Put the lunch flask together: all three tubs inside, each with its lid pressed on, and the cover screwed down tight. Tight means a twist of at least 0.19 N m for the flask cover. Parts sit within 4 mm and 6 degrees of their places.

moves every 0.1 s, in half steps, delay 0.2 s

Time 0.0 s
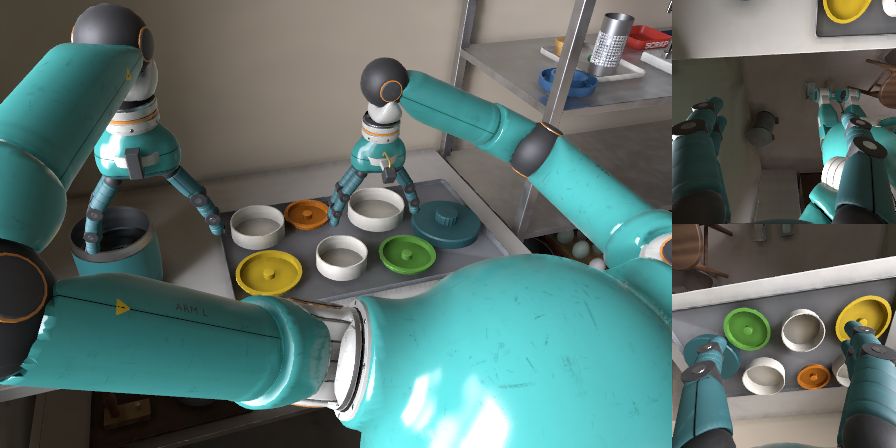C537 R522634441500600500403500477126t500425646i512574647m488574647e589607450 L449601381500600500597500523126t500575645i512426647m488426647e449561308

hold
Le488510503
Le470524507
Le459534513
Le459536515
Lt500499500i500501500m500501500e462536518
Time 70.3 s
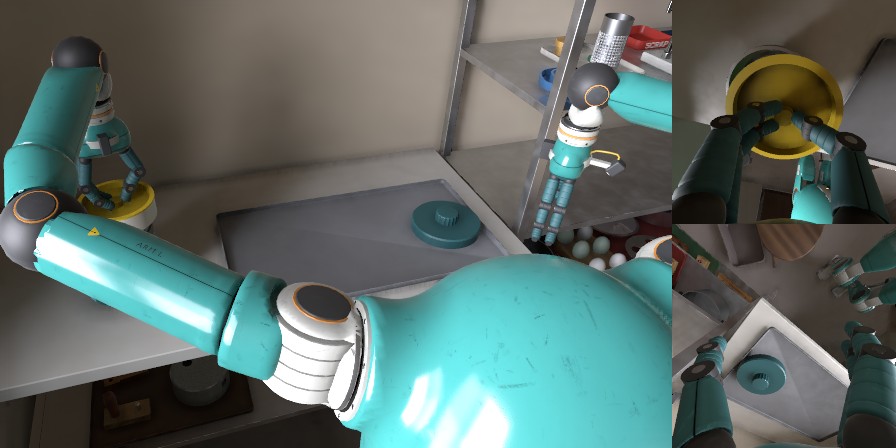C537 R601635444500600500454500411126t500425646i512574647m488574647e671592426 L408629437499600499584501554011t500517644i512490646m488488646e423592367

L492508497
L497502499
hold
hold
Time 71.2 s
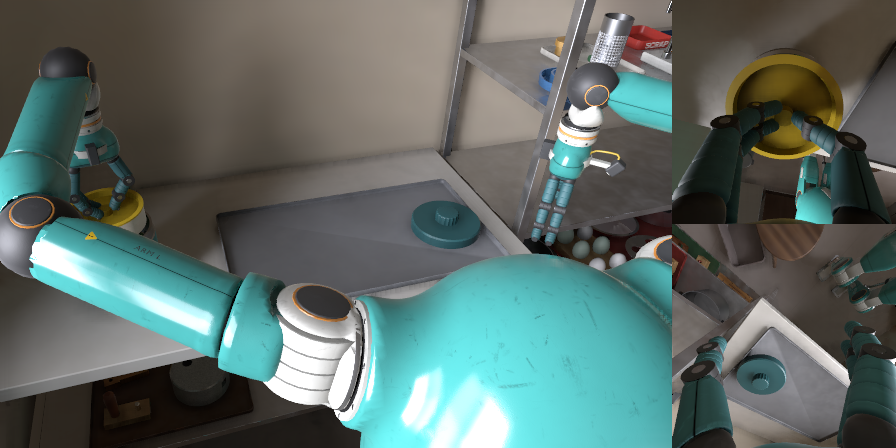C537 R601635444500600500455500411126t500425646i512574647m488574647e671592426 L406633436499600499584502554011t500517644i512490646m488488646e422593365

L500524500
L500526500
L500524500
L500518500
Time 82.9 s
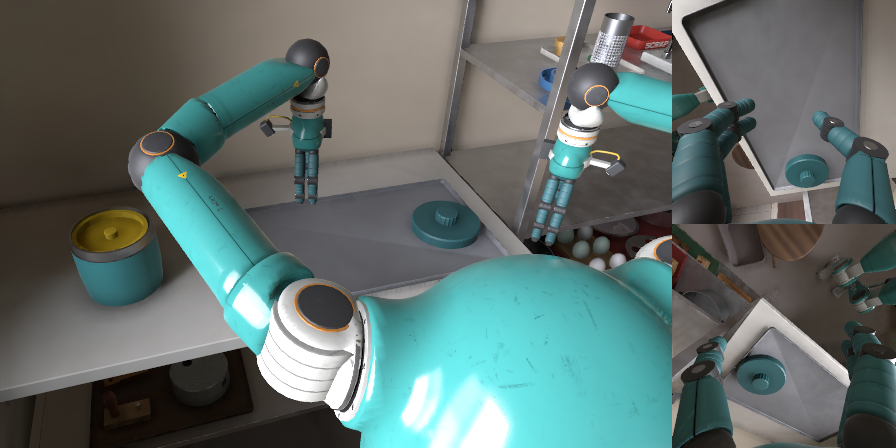C537 R601635444501600500455500411126t500425646i512574647m488574647e671592426 L497636464500600500495500600064t500541646i512460647m488460647e452593409

L595514532502470499500
L595514532502470499500
L596516534502470499500
L595518532502470499500
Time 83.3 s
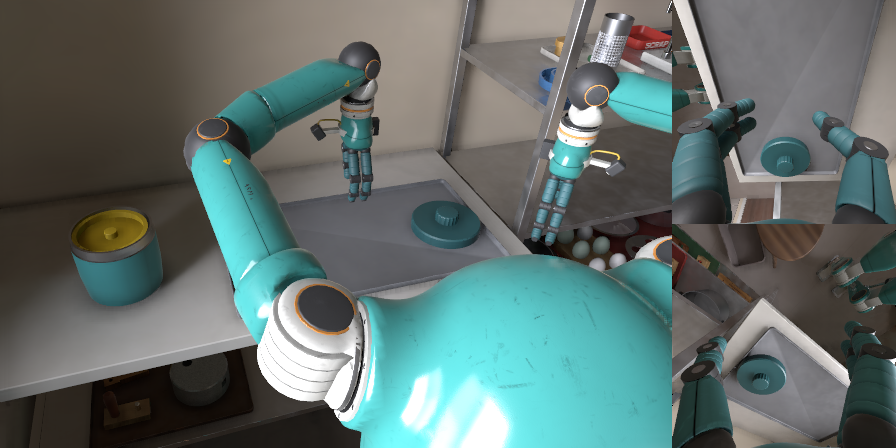C537 R601635444501600500454500411126t500425646i512574647m488574647e671592426 L518639471500600499472501596064t500541646i512460647m488460647e469593420

L594518531502470499500
L594518531502470499500
L594518531500470500500
L592518530500472500500
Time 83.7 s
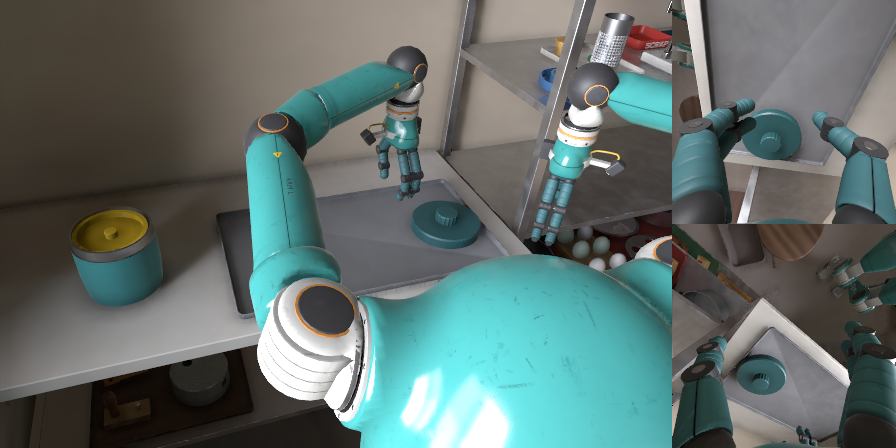C537 R601635444501600500455500411126t500425646i512574647m488574647e671592426 L539642478500600500450500587064t500541646i512460647m488460647e490595425

L586524528502472499500
L568532521503476501500
L547538515503480501500
L529536510502486499500
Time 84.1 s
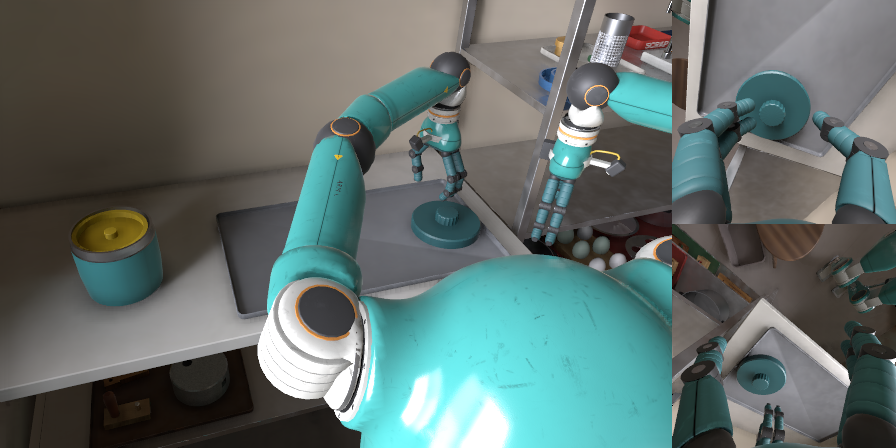C537 R601635444501600500454500411126t500425646i512574647m488574647e671592426 L559647484500600499433501574064t500541646i512460647m488460647e516598425

L516530506502490499500
L505518502502494499500
hold
hold
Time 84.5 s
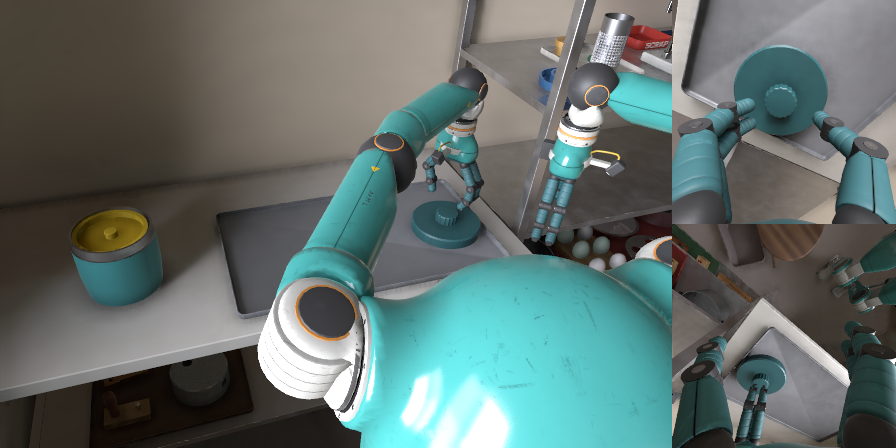C537 R601635444500600500455500411126t500425646i512574647m488574647e671592426 L564655485500600500426500567064t500541646i512460647m488460647e523601423

hold
L503508501
L504516498498500501500
L504520498
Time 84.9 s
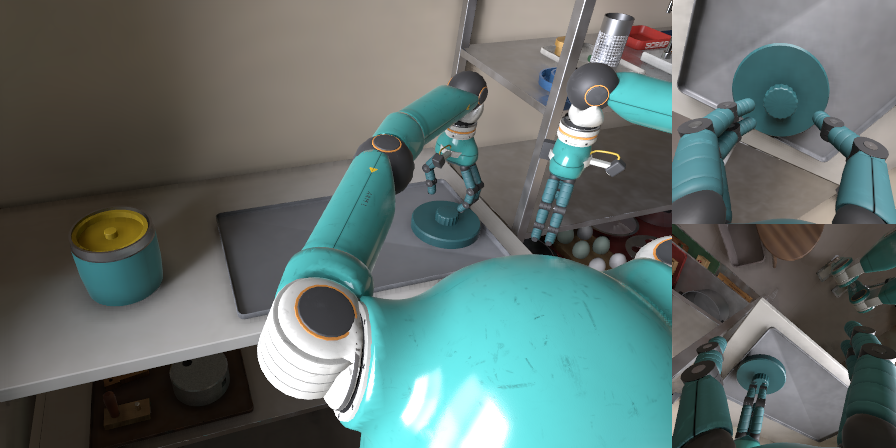C537 R601635444500600500455500411126t500425646i512574647m488574647e671592426 L564655486501600501425500567064t500541646i512460647m488460647e522602424

L502522499
L501526497
L501526497
L500522500
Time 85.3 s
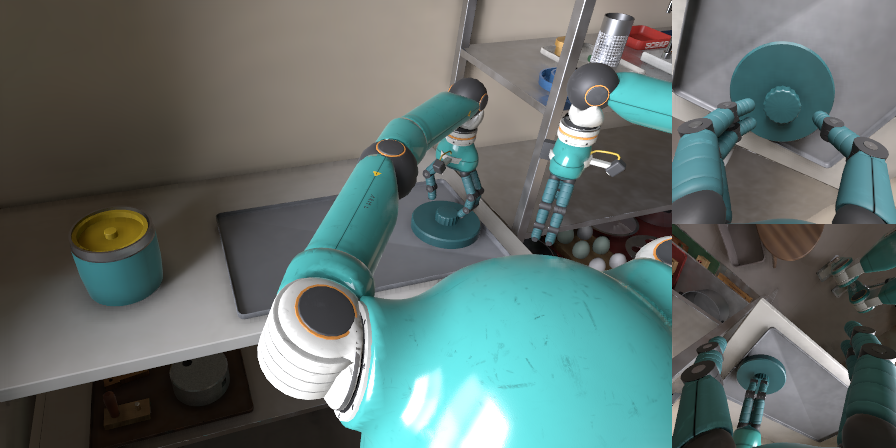C537 R601635444500600500454500411126t500425646i512574647m488574647e671592426 L565660485500600500425500567064t500541646i512460647m488460647e523604424

L500516500
L500514500
L500510500
hold
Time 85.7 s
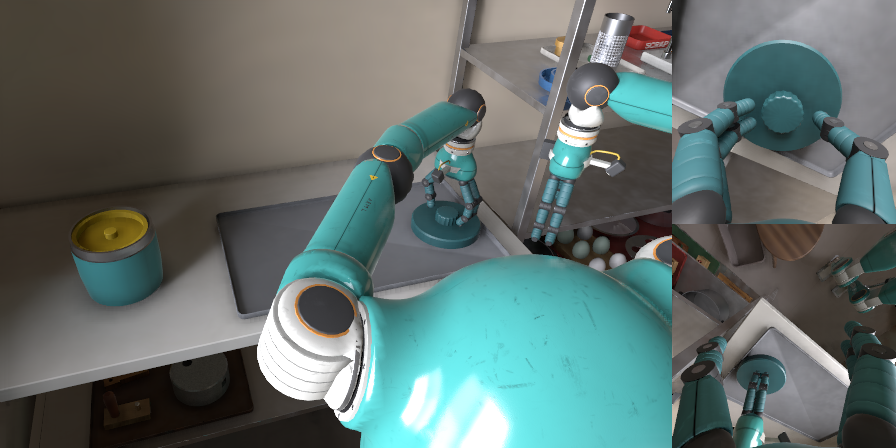C537 R601635444500600500454500411126t500425646i512574647m488574647e671592426 L565664485500600500425500567064t500541646i512460647m488460647e522607424

hold
L500500500
hold
Lt500496500i500504500m500504500
Lt500495500i500505500m500505500
Lt500495500i500505500m500505500
Lt500495500i500505500m500505500
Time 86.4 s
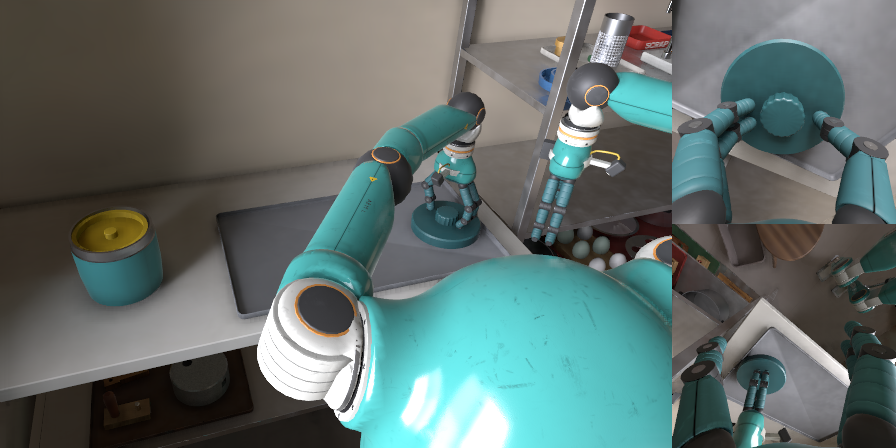C537 R601635444500600500455500411126t500425646i512574647m488574647e671592426 L565665485500600500425500567061t500540646i512462647m488462647e522607424

Lt500495500i500505500m500505500
Lt500495500i500505500m500505500
Lt500495500i500505500m500505500
Lt500495500i500506500m500506500
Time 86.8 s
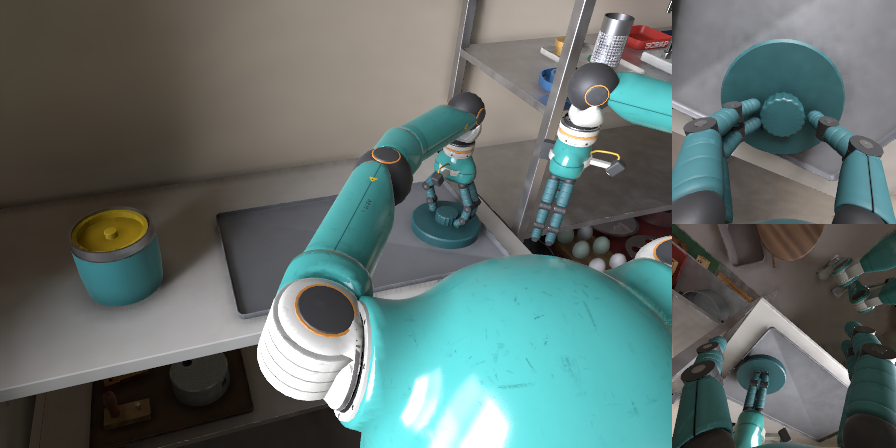C537 R601635444500600500455500411126t500425646i512574647m488574647e671592426 L565665485500600500425500567049t500534646i512468647m488468647e522607424

Lt500494500i500506500m500506500
Lt500499500i500501500m500501500
Lt500487496i500509497m500509497
Lt500476491i500518494m500518494
Lt500467486i500525491m500525491
hold
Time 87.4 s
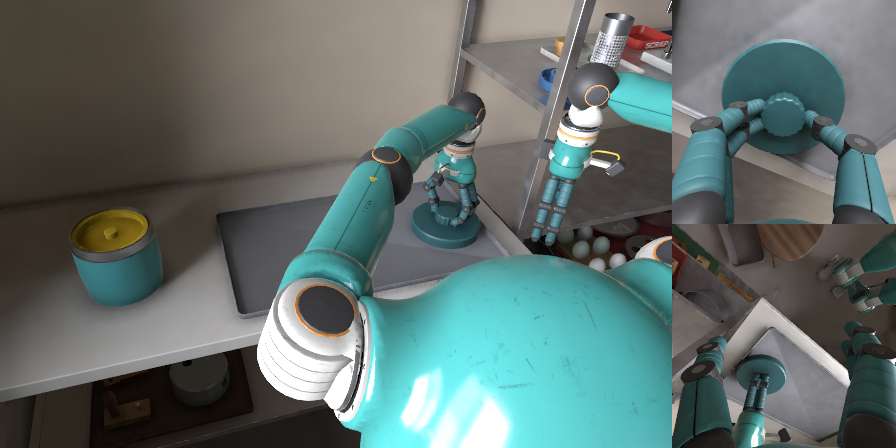C537 R601635444500600500455500411126t500425646i512574647m488574647e671592426 L565665485500600500425500567038t500528645i512473646m488473646e522607424

Li500525491m500525491
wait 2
L500490500501498502500
L497478499501494502500
L493466494500492500500
R497500499 L486458493499488498500
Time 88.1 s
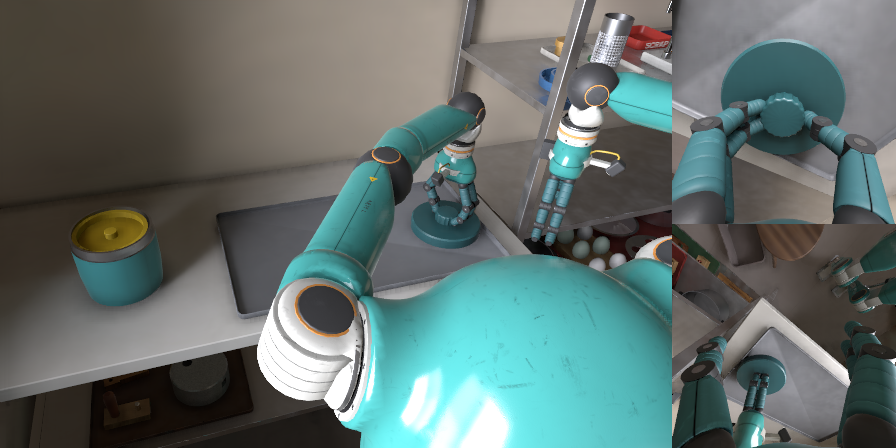C537 R601635444500600500455500411126t500425646i512574647m488574647e671592426 L565664485499600500425500566037t500527645i512473646m488473646e522606424

R488500499501500502500 L473452491500486500500
R478500495503500505500 L460450486500484500500
R465500492504500509500 L441452479500480500500
R451500490505500511500 L425458473500476500500
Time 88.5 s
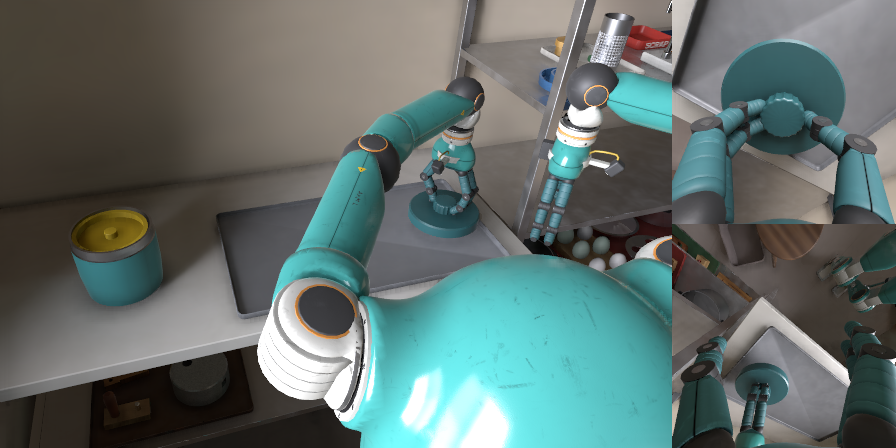C537 R599635444499600500455500411126t500425646i512574647m488574647e670593427 L561654483499600500419499558037t500527645i512473646m488473646e511600426

R439500487506500513500 L417464471499476498500
R427502486508500516500 L417466471497478499500
R417500484509498520500e461504534 L417466471498478501500
R412498482510498522500e455500535 L418468472498476501500
